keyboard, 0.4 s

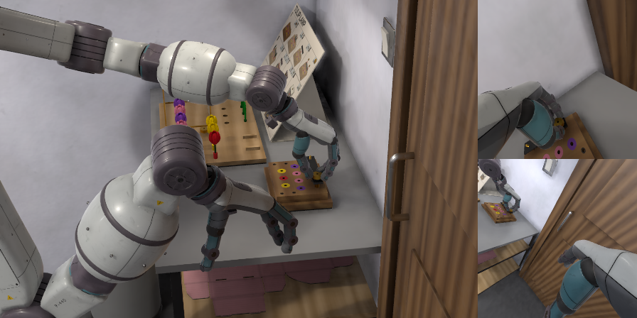R -15 811 1117, 0 100 0, 91 0 42, 119, tips 21 -13 152, 30 130 154, 6 130 155. L 155 986 1678, 0 100 2, -100 0 -6, 11, tips 23 -43 152, 34 -78 155, 8 -71 153. Base. Camera 1068, -2 49 87, 100 3 0

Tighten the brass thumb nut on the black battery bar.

L> d1 w2 e24 x11 thumb -1 3 2 index 1 -2 1 middle 0 -2 1
